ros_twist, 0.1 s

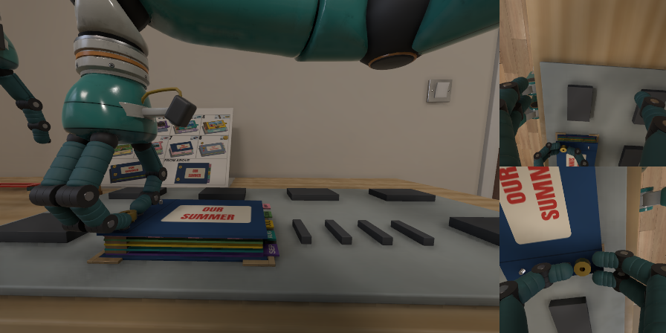R 375 142 39, 0 0 -100, -100 9 0, 19, tips 0 -19 129, 12 18 131, -12 17 131. L 416 361 143, 0 0 -100, 100 1 0, 124, tips 0 71 146, 12 -70 147, -12 -70 146. Base. Head 1 6. Camera 187 2 120, 99 2 -10, 2 -100 0

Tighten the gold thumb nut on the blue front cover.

right_twist: {linear: {x: -0.008, y: 0.005, z: 0.000}, angular: {x: 0.02, y: -0.01, z: 2.07}}
right_gripper: {position: 0.019}
right_thumb: {thumb_x: 0.000, thumb_y: 0.000, thumb_z: 0.000}
right_index: {index_x: 0.000, index_y: 0.000, index_z: 0.000}
right_middle: {middle_x: 0.000, middle_y: 0.000, middle_z: 0.000}
left_twist: {linear: {x: 0.000, y: 0.000, z: 0.000}, angular: {x: 0.00, y: 0.00, z: 0.00}}
left_gripper: {position: 0.124}
left_thumb: {thumb_x: 0.000, thumb_y: 0.000, thumb_z: 0.000}
left_index: {index_x: 0.000, index_y: 0.000, index_z: 0.000}
left_middle: {middle_x: 0.000, middle_y: 0.000, middle_z: 0.000}
cmd_vel: {linear: {x: 0.000, y: 0.000}, angular: {z: 0.00}}
head: {pan: 0.00, tilt: 0.00}
